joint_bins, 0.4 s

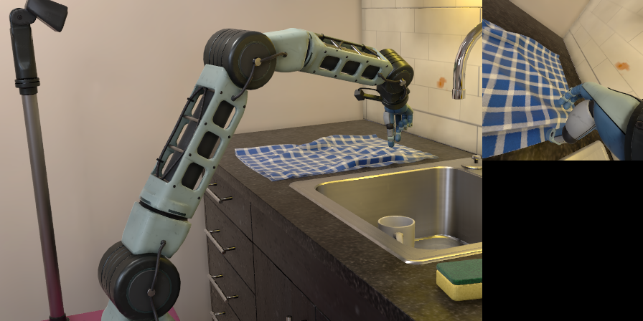R joints -9 26 7 79 27 46 -50, 956 185 967, 2 2 -100, 62 78 3, 46, tips 13 10 105, 20 69 105, 5 69 105, -9 34 55, -18 33 50. Camera 120 -1283 1328, 28 93 -23, 95 -30 -6

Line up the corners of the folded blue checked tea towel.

145 131 150 125 138 156 74 147 128 128 128 128 128 128 128 128 128 129 128 128 128 128 128
